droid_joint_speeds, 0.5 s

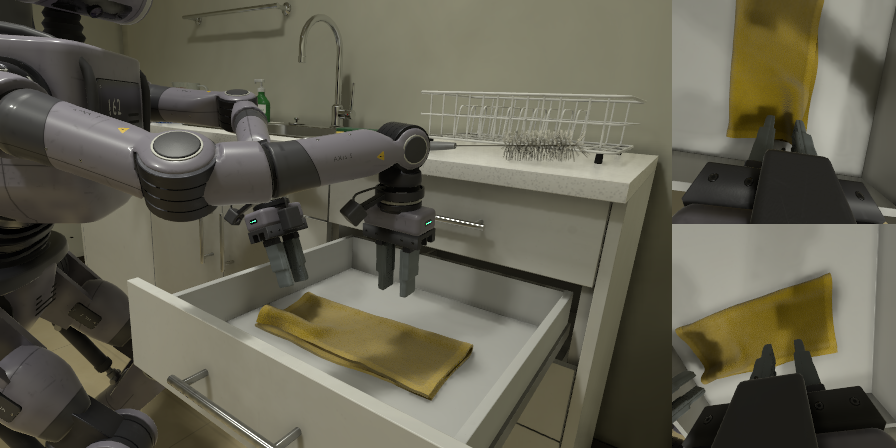R joints 73 24 -57 50 64 -94 -22, 609 -262 738, 7 6 -100, 68 -74 0, 28. L joints 89 -12 -106 71 76 -57 45, 455 -163 708, 29 -29 -91, -70 -71 0, 26. Torso joints 201. Camera 431 -877 998, 13 96 -26, 99 -12 5

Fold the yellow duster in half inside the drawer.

[-0.01, 0.00, 0.00, 0.00, 0.00, 0.00, 0.00, 0.70, -0.19, -0.06, -0.09, -0.36, 0.18, -0.05, -0.27, 0.72, 0.003]
